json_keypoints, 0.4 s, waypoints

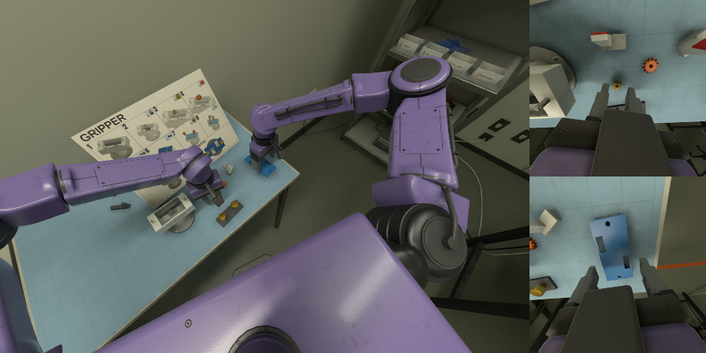R 473 -203 52, 0 0 -100, 38 -92 0, 76. L 420 18 38, 0 0 -100, 4 -100 0, 32. Camera 110 -30 627, 45 -22 -87, -44 -90 0
{"right": {"points": [472.4, -203.4, 172.0, 454.4, -159.0, 52.0, 491.0, -247.8, 52.0]}, "left": {"points": [420.1, 17.8, 157.5, 420.6, -8.1, 37.5, 418.7, 43.7, 37.6]}}

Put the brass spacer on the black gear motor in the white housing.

{"right": {"points": [472.6, -203.2, 171.9, 454.6, -158.8, 51.9, 491.2, -247.6, 51.9]}, "left": {"points": [421.1, 20.3, 134.5, 421.5, -5.6, 14.4, 419.7, 46.2, 14.5]}}
